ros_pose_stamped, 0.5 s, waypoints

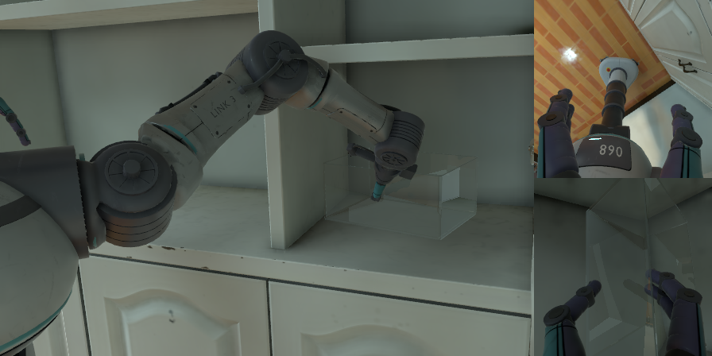R 257 -618 88, 77 -28 -58, 36 -56 75, 39, tips 0 -25 96, 8 25 97, -8 24 97. L 275 -25 220, 0 0 -100, 0 -100 0, 83, tips 0 50 96, 8 -49 97, -8 -49 97. Camera -533 -137 323, 92 -32 -23, -34 -94 -5
right_pose: {position: {x: 0.2572, y: -0.6179, z: 0.0881}, orientation: {x: 0.816, y: 0.350, z: 0.337, w: 0.314}}
right_gripper: {position: 0.0386}
right_thumb: {thumb_x: 0.0000, thumb_y: -0.0253, thumb_z: 0.0960}
right_index: {index_x: 0.0076, index_y: 0.0250, index_z: 0.0970}
right_middle: {middle_x: -0.0076, middle_y: 0.0242, middle_z: 0.0969}
left_pose: {position: {x: 0.2749, y: -0.0253, z: 0.2200}, orientation: {x: -1.000, y: 0.000, z: 0.000, w: 0.000}}
left_gripper: {position: 0.0832}
left_thumb: {thumb_x: 0.0000, thumb_y: 0.0500, thumb_z: 0.0960}
left_index: {index_x: 0.0076, index_y: -0.0493, index_z: 0.0967}
left_middle: {middle_x: -0.0076, middle_y: -0.0493, middle_z: 0.0967}

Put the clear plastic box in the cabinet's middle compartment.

right_pose: {position: {x: 0.2088, y: -0.5796, z: 0.0866}, orientation: {x: 0.836, y: 0.374, z: 0.334, w: 0.225}}
right_thumb: {thumb_x: 0.0000, thumb_y: -0.0254, thumb_z: 0.0960}
right_index: {index_x: 0.0076, index_y: 0.0234, index_z: 0.0970}
right_middle: {middle_x: -0.0076, middle_y: 0.0246, middle_z: 0.0966}
left_pose: {position: {x: 0.2749, y: -0.0251, z: 0.2200}, orientation: {x: -1.000, y: 0.000, z: 0.000, w: 0.000}}
